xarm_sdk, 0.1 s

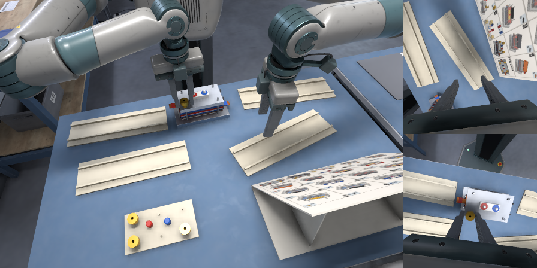R 396 16 114, 0 0 -100, -24 97 0, 34. L 497 251 129, 0 0 -100, 100 2 0, 68. Base. Camera 861 98 603, -57 -4 -82, 0 100 -5
right.set_servo_cartesian([396.2, 16.4, 114.3, -180.0, 0.0, -166.2])
right.set_gripper_position(225)
left.set_servo_cartesian([496.9, 251.1, 129.0, -180.0, 0.0, 91.0])
left.set_gripper_position(451)
base.move(0.0, 0.0, 0.0)

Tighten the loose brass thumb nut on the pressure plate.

right.set_servo_cartesian([396.0, 15.9, 113.6, -180.0, -0.1, -130.7])
left.set_servo_cartesian([497.2, 251.1, 128.9, -179.9, 0.0, 91.0])
